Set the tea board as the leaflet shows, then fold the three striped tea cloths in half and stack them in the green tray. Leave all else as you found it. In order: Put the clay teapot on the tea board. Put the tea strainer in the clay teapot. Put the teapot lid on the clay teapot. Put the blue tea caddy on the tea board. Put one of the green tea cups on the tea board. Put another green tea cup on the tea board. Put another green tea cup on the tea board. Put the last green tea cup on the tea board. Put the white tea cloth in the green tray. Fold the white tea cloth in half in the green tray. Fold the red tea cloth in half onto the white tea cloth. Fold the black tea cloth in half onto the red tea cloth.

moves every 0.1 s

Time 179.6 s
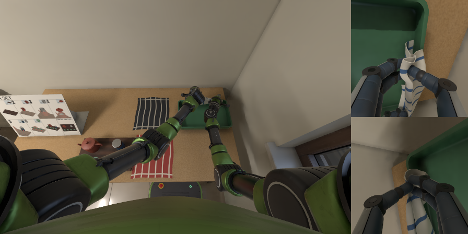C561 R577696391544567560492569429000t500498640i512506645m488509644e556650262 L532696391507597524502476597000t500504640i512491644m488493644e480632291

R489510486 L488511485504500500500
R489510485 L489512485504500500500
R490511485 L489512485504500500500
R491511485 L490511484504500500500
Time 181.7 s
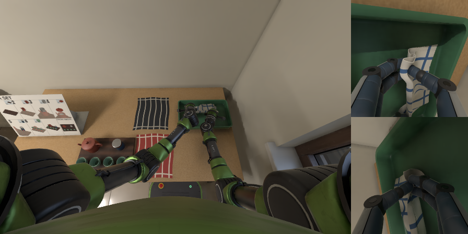C561 R571709375539570560489568428000t500498640i512506645m488509644e556651249 L526709374505592538502462593000t500504640i512490645m488492645e469644272

R501501484497498506500t500481505i500514502m500512503 L500507482t500498499i500506497m500504497
R501496484496498506500t500484506i500510502m500508503 L500501481t500506502i500500499m500498500
R501492482494498507500t500479504i500517502m500515502 L500494479499500500500t500521505i500486501m500484502
R500490479492498509500t500493501i500506500m500505500 L499491477497499501500t500514505i500492502m500491502
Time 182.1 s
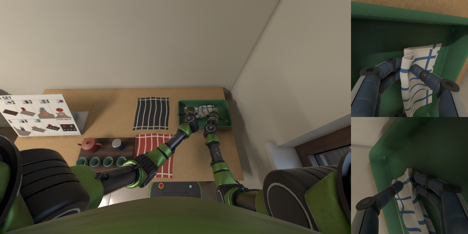C561 R571708370532575557486564424025t500478646i512520647m488520647e557652243 L526710368504592540502460592013t500515644i512485645m488485646e467646268

R500488477490499510500t500491500i500509500m500509500 L500487476494499501500t500517503i500486502m500486502
R500487477489499510500t500498500i500503500m500503500 L500484477492499502500t500505501i500495501m500495501
R500484481488499509500t500495500i500506500m500506500 L500479481491498502500t500509500i500491500m500491500
R499482485488499509500 L500476485490498501500t500503500i500497500m500497500
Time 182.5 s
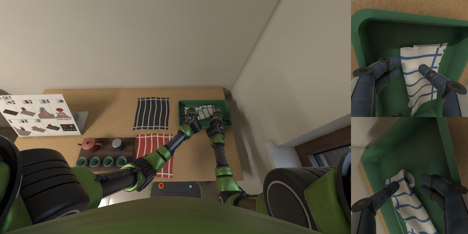C561 R572704363523585548480552417036t500473646i512526647m488526647e557651237 L526705362502595532501468595034t500526646i512475647m488475647e466647265

R499480488487500509500t500496500i500504500m500504500 L500474488489498501500t500506500i500494500m500494500
R499479490487500509500t500497500i500503500m500503500 L500473489489498501500t500503500i500497500
R499477491486500509500 L497472490489498502500t500504500i500496500m500496500
R500477491486500509500t500498500i500502500m500502500 L495472491490497501500i500497500m500497500
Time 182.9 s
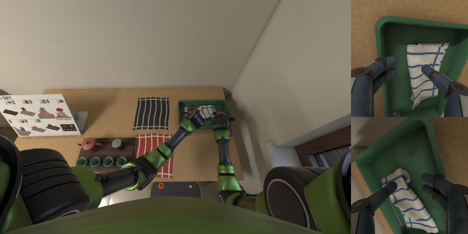C561 R572698360515593534475537411043t500469646i512529647m488529647e557651237 L526696358501598521499479598043t500531646i512471647m488471647e467647266

R502476492487501508500 L490474492491497501500
R505475492488502507500i500502500m500502500 L486476494493497500500t500502500i500498500m500498500
R507474494489504505500i500501500 L482477494493497500500t500501500
R508475494489505505500t500499500i500501500 L481478495494497500500t500501500
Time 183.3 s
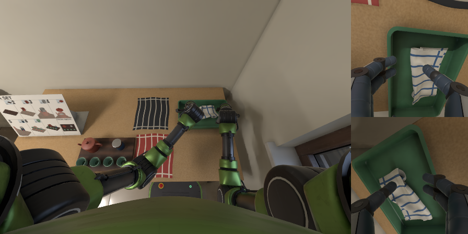C561 R573690357508597521471523407046t500468646i512531647m488531647e557652242 L521689356500599512496488599046t500532646i512469647m488469647e466647267

R509475495489506505500i500501500m500501500 L481478495493497500500i500499500m500499500
R510475495489506505500t500498500m500501500 L481478495494497500500t500501500i500499500m500499500
R510476496489505504500i500501500 L482479495494497500500
R509478496490505504500i500501500m500501500 L483480496494497500500t500501500i500499500m500499500
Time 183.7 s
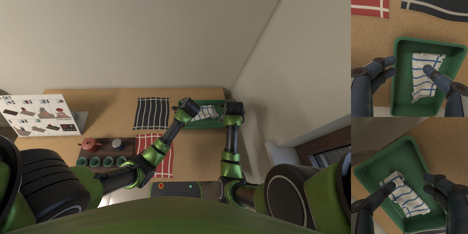C561 R577683355504600509464510407048t500467646i512532647m488532647e558651250 L516682354500600506492494600048t500533646i512468647m488468647e465647267

R508481496492504503500i500501500 L485483496495497500500t500501500
R506483497493504503500 L487485497496498500500
R505487497495503502500 L490489497497499500500
R503490498496502502500 L492491497498499500500
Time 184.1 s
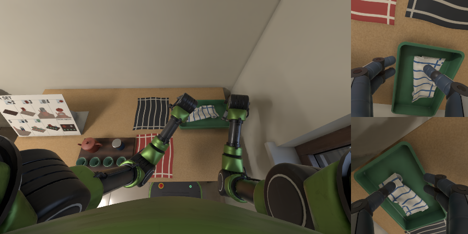C561 R579678354501600502460502408049t500466646i512532647m488532647e559651256 L512678353500600501490499600049t500534646i512468647m488468647e464647268

hold
hold
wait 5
R499499498
hold
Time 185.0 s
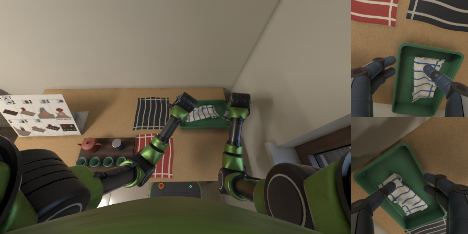C561 R579677354500600500459500409049t500466646i512532647m488532647e559650258 L511677353500600500490500599049t500534646i512468647m488468647e464647268

hold
R499499499
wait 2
R498502503 L502503501t500499500i500501500m500501500
R498506506500499500500t500501500 L506507504t500496500i500505500m500505500
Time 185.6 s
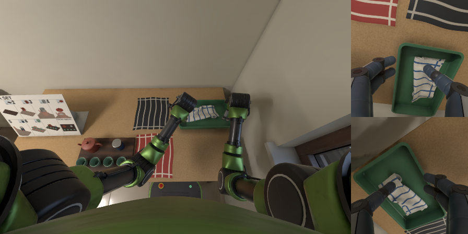C561 R579677355500600500459500409049t500466646i512532647m488532647e559650258 L511677353500600500490500599048t500533646i512468647m488468647e464647268

R496512512500497500500t500505499i500496500m500496500 L512513507500501500500t500495499i500504499m500504499
R496518517500496500500t500504500i500497500m500497500 L518519510t500487497i500510498m500510498
R494522523500495500500t500506498i500495499m500495499 L523524514500502500500t500495500i500505500m500505500
R494526526500495500500t500515496i500489497m500489497 L526528515t500494501i500507501m500507501
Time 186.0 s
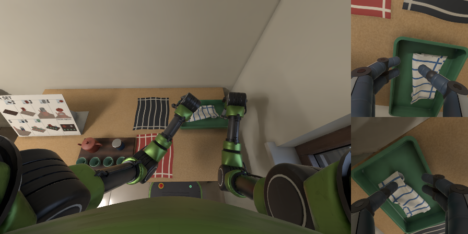C561 R578683361500600500463500407039t500472645i512528646m488528646e560650261 L517684357499600500491500600031t500524645i512476646m488476646e467645271

R493528527500494500500t500501500i500499500m500499500 L526532516500502499500i500503501m500503501
R494530526501494500500t500508498i500494499m500494499 L524534514t500496500i500505500m500505500
R495532523501495500500t500496503i500500502m500500502 L520537512i500503500m500503500
R495534519501496500500t500504500i500497500m500497500 L515540508t500491497i500507498m500507498
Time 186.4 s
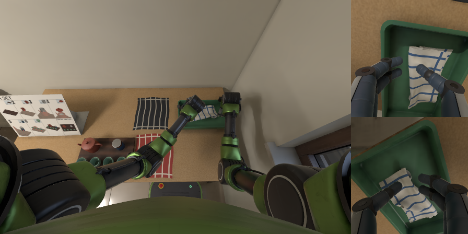C561 R576693369500600499469499405029t500477644i512523646m488523646e560648266 L525695362500600499492501600023t500520645i512480647m488480647e472642276

R496535512t500496502i500501501m500501501 L509541505501501500500t500497500i500503500m500503500
R497534507 L505539502t500493498i500506498m500506498
R498530503 L501534500t500502502i500500501m500500501
R499526500 L499529499t500495499i500505499m500504499
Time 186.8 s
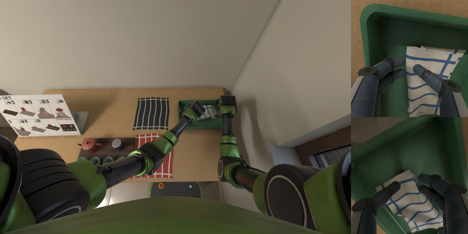C561 R575704372500600500471499404031t500475646i512524646m488524646e560648269 L527708363500600500493500600014t500516645i512485646m488485646e474641278

R499520499 L499522499t500503501i500498501m500498501
R499515498 L499516499
R499511499 L499511499t500504501
R499508499 L499508499
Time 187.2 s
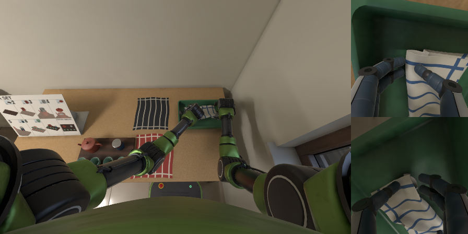C561 R575710372500600500471500404032t500475646i512524646m488524646e560648269 L527713363500600500493500600017t500518645i512484646m488484646e475640279

R500507499 L499506499
R500506499 L499505500
hold
hold
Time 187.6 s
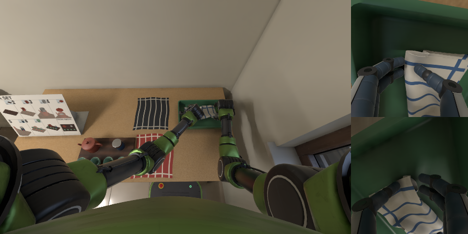C561 R575712372500600500471500404032t500475646i512524646m488524646e560648269 L527714364500600501493499600016t500516644i512483646m488483646e475640280

L499503498t500502501
hold
Lt500503502
hold
Rt500503499i500498500m500498500 L499503498t500501501i500501500m500501500
R499499500t500511497i500492498m500492498 L499504499t500495498i500506498m500506498
R499500501t500505500i500495500m500495500 L499504500t500499500i500501500m500501500
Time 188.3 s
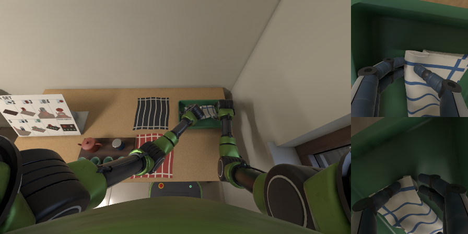C561 R575712372500600500471500404026t500478645i512522646m488522646e560648269 L527714364500600501493499600014t500515644i512485646m488485646e475640280

R499500502t500503501i500496501m500496501 Lt500492497i500506498m500506498
R499499502t500502501i500497501m500498501 L499503500t500501502i500501501m500501501
Ri500496500m500496500 Lt500498500i500503499m500503499
R499498501t500504500i500495500m500495500 L498502500t500488495i500511496m500511496
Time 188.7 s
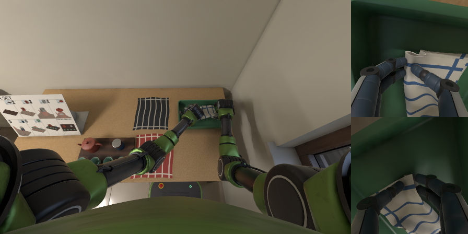C561 R575712373500600500471500404017t500483645i512517647m488517647e560647270 L527715364500600501493499600006t500511643i512488646m488488646e476639280

R499499502t500504500i500495500m500495500 Lt500477487i500521490m500521490
Rt500504500i500495500m500495500 L499502501t500478487i500520491m500520491
R500499502t500504500i500495500m500495500 L499500501
Rt500504500i500495500m500495500 L499500501t500482489
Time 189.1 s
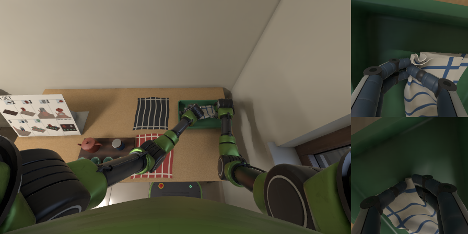C561 R575712373500600500471500404007t500487645i512511647m488511647e560647270 L527715365500600500493500600000t500505640i512494643m488494643e476639281

Rt500504500i500495500m500495500 Li500516492m500516492
R499499500t500504500i500495500m500495500
Rt500504500i500494500m500494500
Rt500505500i500494500m500494500
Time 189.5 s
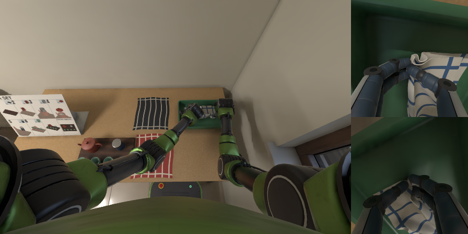C561 R575712374500600500471500404000t500490646i512507647m488508648e560647271 L527715365500600500493500600000t500505640i512494643m488495643e476639281

Rt500506499i500493499m500493499
Rt500510496i500491496m500491496
Rt500523488i500482491m500481491
Rt500532479i500474484m500473484
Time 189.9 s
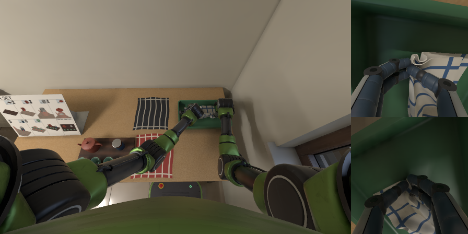C561 R575712374500600500471500404000t500491647i512504648m488506648e560647271 L527715365500600500493500600000t500505640i512494643m488495643e476639281

Rt500533478i500473484m500472483
Rm500473484
Rt500531480i500474485m500474485
hold
R500498499 L499498499
R500496499 L499496500
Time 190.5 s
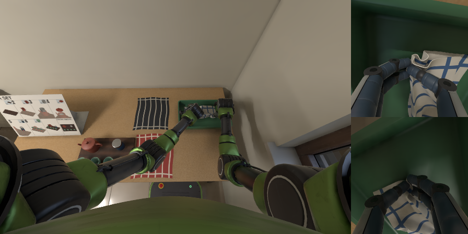C561 R575712374500600500471500404000t500492646i512504647m488504647e560647271 L527715365500600500493500600000t500505640i512494643m488495643e476639281

R500492500 L499491502
R500488500500499500500 L499486504500501500500t500481489i500516492
R501484500 L499481506
R501482500 L499477508500502500500
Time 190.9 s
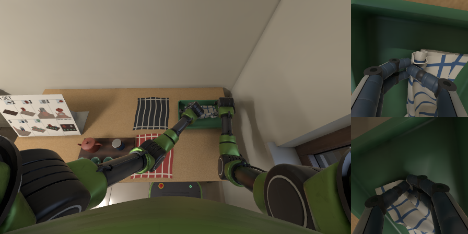C561 R575709374500600500471500404000t500492646i512504647m488504647e560647271 L527712366500600500494500600000t500504641i512494643m488494643e476639281

R502481500500499500500 L499476508500502500500
R502482500 L499477509500503500500i500517492
R502483500500499500500 L499480508
R502486500 L499482507500502500500
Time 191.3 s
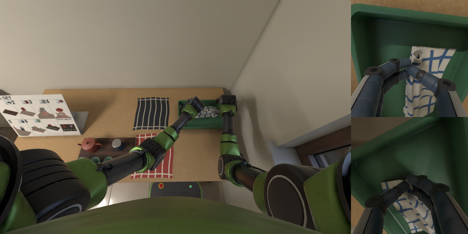C561 R576703374500600500472500404000t500492646i512504647m488504647e560647271 L527704369500600500497500600000t500504641i512495644m488494643e476638283

R501488500 L499486505m500517492
R501491499 L498489503500501500500
R500494499 L498493501
Lt500480488
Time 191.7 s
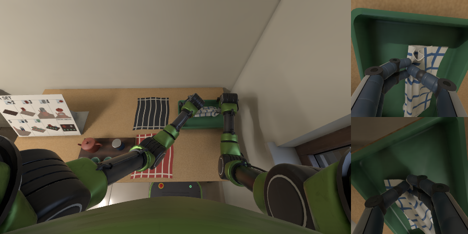C561 R576700374500600500473500404000t500492646i512504647m488504647e561647271 L527701371500600500498500600000t500505641i512495644m488495644e476638283

R500498499 Li500517491
hold
hold
hold
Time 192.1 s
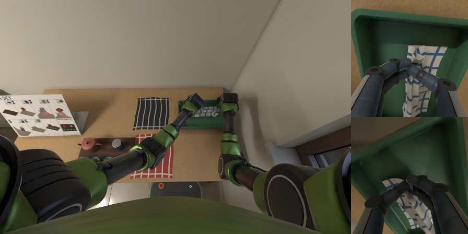C561 R576700374500600500473500404000t500492646i512504647m488504647e561647271 L527700371500600500498500600000t500505641i512495644m488495644e476638283

R500495499 L499495500
R500489500501500500500 L499490501501501500500
R500481500503500500500 L499481502502501500500
R500475501504501500500 L499475503504501500500
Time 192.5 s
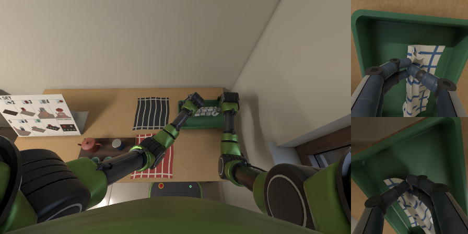C561 R576697374500600501473501404000t500492646i512504647m488504647e561647271 L527698371500600501499499600000t500505641i512495644m488495644e476638283

R500469501504502500500 L499468503504501500500m500517491
R500464501504502500500 L499464504505501500500
R501461502505502500500 L498462505505501500500
R501461502505502500500 L498461505505501500500
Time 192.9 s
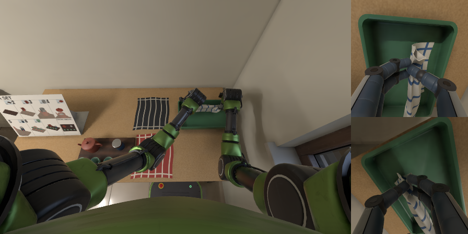C561 R577687375500600506471505404000t500492646i512504647m488504647e561647270 L527687373500600506500494600000t500505641i512495644m488495644e475638282

R501462502505503500500 L498463505505501500500
R501464502505503500500 L499464504505501500500
R501468501504502500500 L499469503504501500500
R501473501503502500500 L498474503503501500500
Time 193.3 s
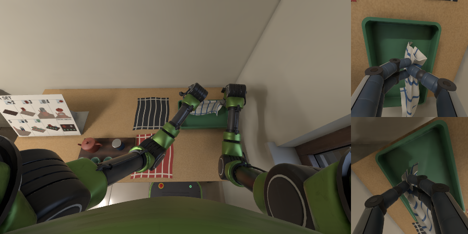C561 R577676376500599511469511406000t500492646i512504647m488504647e561647271 L527676375500599511501489599000t500505641i512495644m488495644e476638282

R500480500502501500500 L498480502502501500500
R500485500502501500500 L498486502502500500500
R500491500 L498491501
hold
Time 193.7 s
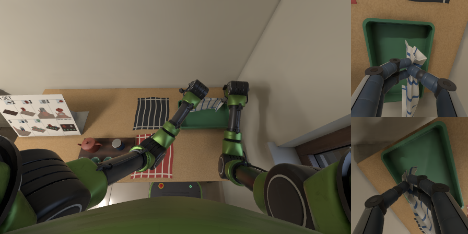C561 R577670376500599514468513406000t500492646i512504647m488504647e561647271 L527671375500599514502486599000t500505641i512495644m488495644e476638283

hold
hold
hold
hold
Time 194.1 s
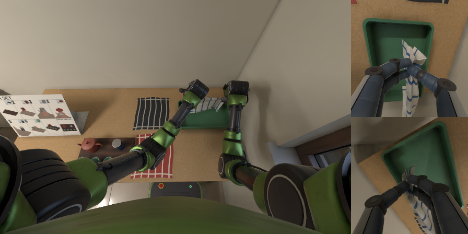C561 R577670376499599514468513406000t500492646i512504647m488504647e561647272 L527670376500599514502486599000t500505641i512495644m488495644e476638283

hold
hold
hold
hold
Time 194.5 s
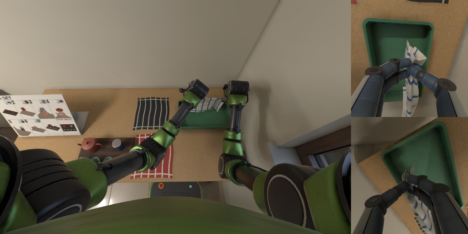C561 R577670376499599514468513406000t500492646i512504647m488504647e561647272 L527670376500599514502486599000t500505641i512495644m488495644e476638283

hold
hold
hold
hold
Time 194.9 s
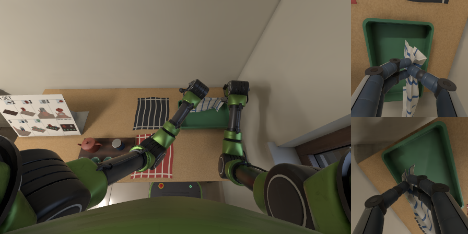C561 R577670376499599514468513406000t500492646i512504647m488504647e561647272 L527670376500599514502486599000t500505641i512495644m488495644e476638283

hold
hold
hold
hold
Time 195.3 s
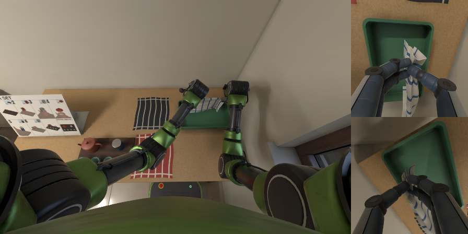C561 R577670376499599514468513406000t500492646i512504647m488504647e561647272 L527670376500599514502486599000t500505641i512495644m488495644e476638283

hold
hold
hold
hold
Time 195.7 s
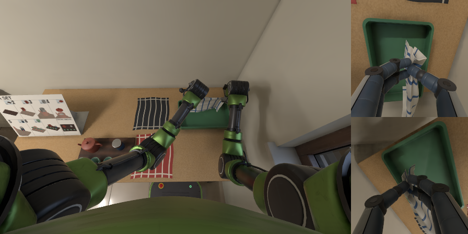C561 R577670376499599514468513406000t500492646i512504647m488504647e561647272 L527670376500599514502486599000t500505641i512495644m488495644e476638283

hold
hold
R500500503 L498501503
R500501508 L497502508
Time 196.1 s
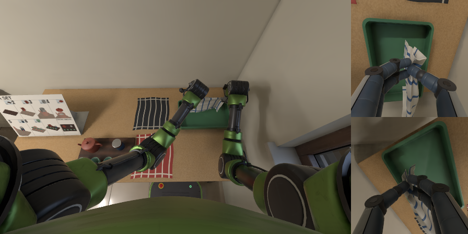C561 R577670377499599514468513406000t500492646i512504647m488504647e561647272 L527670376500599514502486599000t500505641i512495644m488495644e476638283

R500503516 L497504517
R500505523 L497505524
R500506529 L497506529
R500507530 L497508530
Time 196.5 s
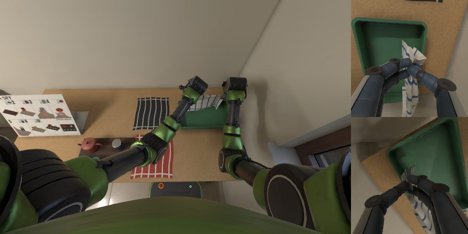C561 R577672384499599514468513406000t500492646i512504647m488504647e561645277 L527672384500599514502486599000t500505641i512495644m488495644e477635287

R500510525 L497511525
R500513517 L498513517
R500513509 L498513509
R500511504 L497511504
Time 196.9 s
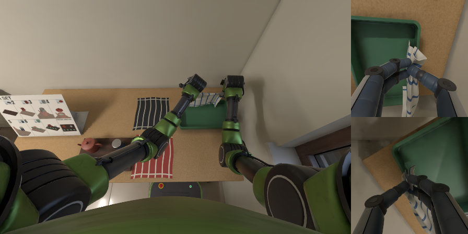C561 R577676390499599513468513406000t500493646i512504647m488504647e562643282 L527676389500599514502486599000t500504641i512495644m488495644e479632292

R500508499 L497509500
R500507496 L497508496501500500500
R500507492501500500500 L497508492
R500508488502500500500 L498509488502500500500
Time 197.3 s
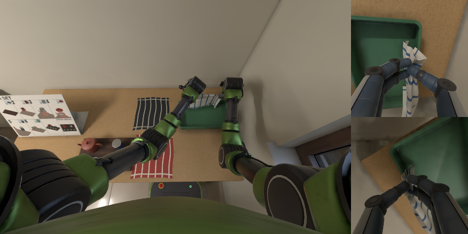C561 R577678389499599514468513406000t500493646i512504647m488504647e561643281 L527679388500599514502486599000t500504641i512495644m488495644e478633291

R501510485 L498511485
R501512482503501500500 L498513483502500500500
R501513482503501500500 L498514482503500500500
R500515482503501500500 L497515482
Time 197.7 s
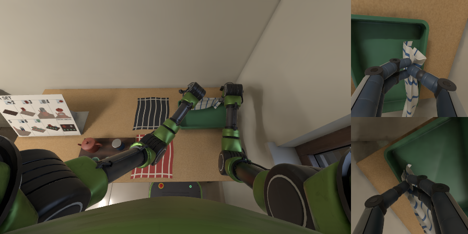C561 R577682384499599517467516407000t500493646i512504647m488504647e561646275 L527683383500599517502483599000t500504641i512495644m488495644e476636286

R500515483503500499500 L497515483503500501500
R500514484 L497515484
R500512486502500500500 L498513486502500500500
R501510489 L498511488502500500500
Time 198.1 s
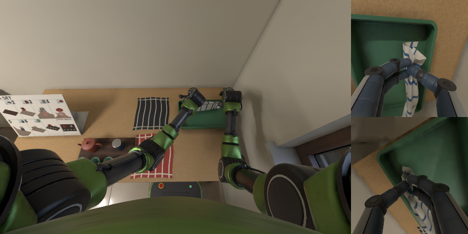C561 R577687380500598519468518407000t500493646i512504647m488504647e560648268 L527687379500598519502481598000t500504641i512495644m488495644e475639282

R501508491502500500500 L498508491
R501505493 L498507494
R500503495 L498504496
hold
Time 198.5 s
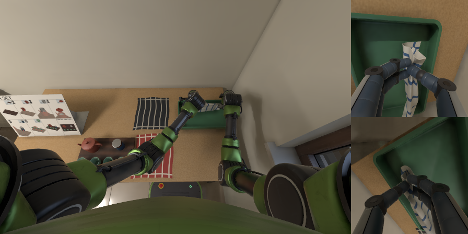C561 R577689378500598521468520407000t500493646i512504647m488504647e560649265 L527689377500598521502479598000t500504641i512495644m488495644e474640280

R500500499500501500500
hold
hold
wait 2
R500497498501500499500 L497498499501499500500
